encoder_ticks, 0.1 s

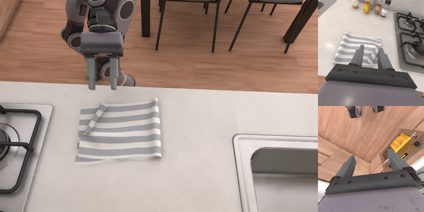R joints 113 7 -79 92 -66 102 -90, 341 12 605, 0 0 -100, 0 100 0, 94. L joints 21 119 -51 114 25 -41 -71, 377 669 487, 58 65 -50, 74 -67 0, 41. Torso joints 375. Camera 533 1007 972, -38 -36 -85, -73 69 3
3339,2126,1154,3089,1300,3214,1021,94,2286,3402,1466,3347,2333,1576,1243,41,375

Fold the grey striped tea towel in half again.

3339,2125,1154,3089,1300,3214,1021,94,2314,3373,1382,3267,2239,1722,1256,8,375
